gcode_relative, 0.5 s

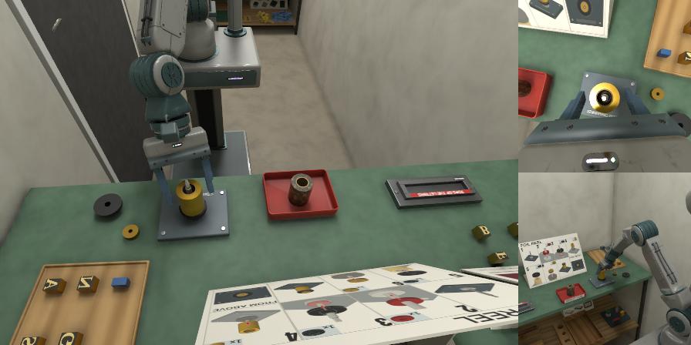R 701 1 91, 47 13 -88, 26 -97 0, 72. Camera 1046 75 562, -63 12 -77, 13 99 4

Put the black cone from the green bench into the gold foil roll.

G91 G1 X-2.5 Y-8.6 Z56.3 A-0.4 B1.0 C0.0 S80.5
